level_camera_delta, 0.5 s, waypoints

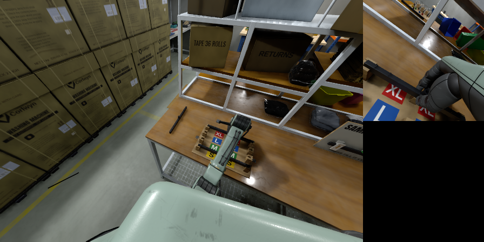R 317 658 496, -1 100 1, 52 -1 86, 7, tips 19 41 149, 31 66 151, 8 68 150, -14 52 67. Base. Head -75 48. Camera 725, 0 74 67, 100 0 0

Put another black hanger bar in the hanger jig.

R500499500500500500507t500495500i500505500m500504500r500500500 B500500500
